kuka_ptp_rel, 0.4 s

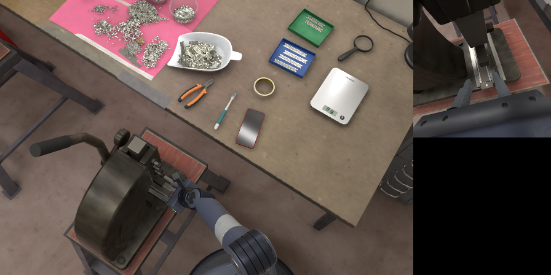R joints -22 18 115 53 19 -71, 443 219 834, 42 45 -79, 73 -69 0, 46. Torso joints 351. Camera 39 167 2306, 37 -7 -93, -19 -98 0

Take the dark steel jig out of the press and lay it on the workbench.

PTP_REL {A1 0.48, A2 2.08, A3 -0.58, A4 2.67, A5 -0.22, A6 -3.04}
